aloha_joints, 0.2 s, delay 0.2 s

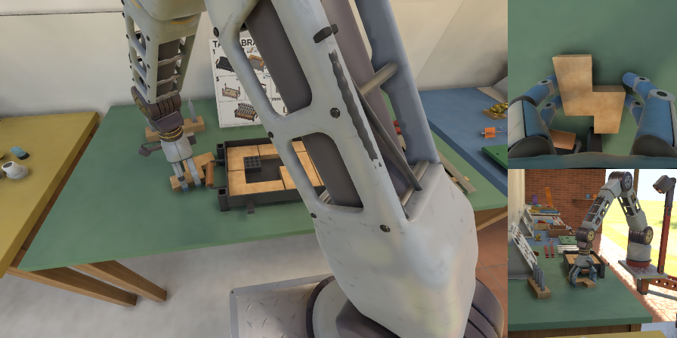R joints -37 36 105 -1 39 19, 736 331 18, 0 -1 -100, 95 32 0, 92, tips 19 -55 146, 18 53 147, -18 56 146, -18 -55 146. Torso joints 355. Base. Camera 308 179 503, 65 -9 -76, -14 -99 0
[-0.652, 0.622, 1.840, -0.009, 0.681, 0.332, 0.73, 0.019, -0.055, 0.146, 0.018, 0.053, 0.147, -0.018, 0.056, 0.146, -0.018, -0.055, 0.146, 0.355, 0.000, 0.000, 0.000]

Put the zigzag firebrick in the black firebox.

[-0.652, 0.621, 1.840, -0.009, 0.681, 0.332, 0.90, 0.019, -0.065, 0.146, 0.018, 0.064, 0.147, -0.018, 0.065, 0.147, -0.018, -0.065, 0.147, 0.355, 0.000, 0.000, 0.000]
